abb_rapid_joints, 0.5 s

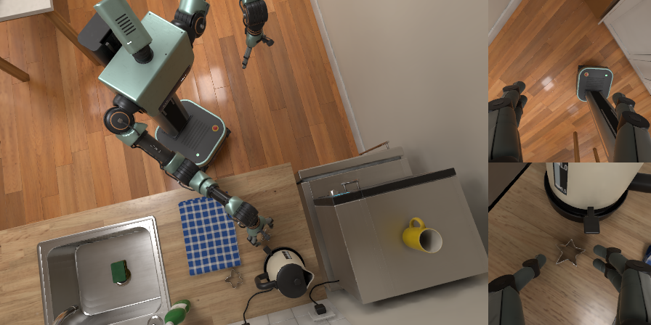R joints 55 5 61 -4 -85 98, 763 -317 44, 49 -15 -86, -22 -98 4, 71, tips 0 -44 145, 12 43 146, -12 44 146. L joints 13 121 139 -59 77 -48, 314 326 172, 0 0 -100, 0 -100 0, 126, tips 0 75 145, 12 -74 147, -12 -74 147. Torso joints 658. Camera 627 -266 1225, -9 14 -99, 85 52 0
T_ROB_R: MoveAbsJ [54.8,5.2,60.6,-3.7,-85.4,97.8], vmax, fine, tool0;
T_ROB_R: g_MoveTo 70.9;
T_ROB_R: Set_thumb [0.0,-44.5,145.1];
T_ROB_R: Set_index [11.5,43.4,146.4];
T_ROB_R: Set_middle [-11.5,43.6,146.3];
T_ROB_L: MoveAbsJ [13.1,120.9,138.9,-59.2,76.8,-48.4], vmax, fine, tool0;
T_ROB_L: g_MoveTo 126.1;
T_ROB_L: Set_thumb [0.0,75.1,145.4];
T_ROB_L: Set_index [11.5,-74.1,146.5];
T_ROB_L: Set_middle [-11.5,-74.1,146.5];
Set_torso [658.2];

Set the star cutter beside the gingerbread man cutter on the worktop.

T_ROB_R: MoveAbsJ [54.4,5.4,56.9,-3.1,-80.8,97.3], vmax, fine, tool0;
T_ROB_R: g_MoveTo 71.4;
T_ROB_R: Set_thumb [0.0,-44.7,145.1];
T_ROB_R: Set_index [11.5,43.6,146.4];
T_ROB_R: Set_middle [-11.5,44.0,146.3];
T_ROB_L: MoveAbsJ [13.1,120.8,138.9,-59.2,76.9,-48.3], vmax, fine, tool0;
